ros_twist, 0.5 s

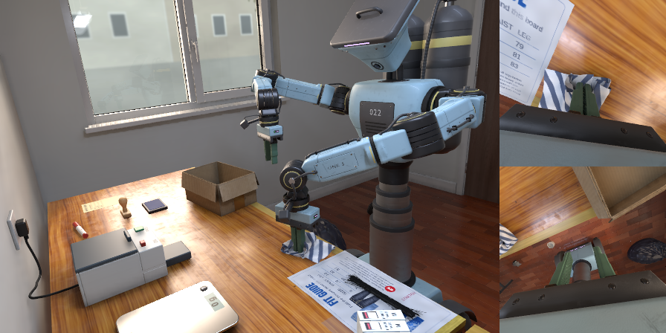R 419 -188 181, 1 0 -100, -17 -99 0, 40. L 549 112 18, 0 0 -100, 31 -95 0, 3. Camera 1046 757 510, -47 -83 -30, -85 52 -9

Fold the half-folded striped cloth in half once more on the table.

right_twist: {linear: {x: 0.000, y: 0.000, z: 0.000}, angular: {x: 0.00, y: 0.00, z: 0.00}}
right_gripper: {position: 0.040}
left_twist: {linear: {x: 0.006, y: -0.127, z: 0.000}, angular: {x: 0.00, y: 0.01, z: -0.50}}
left_gripper: {position: 0.006}
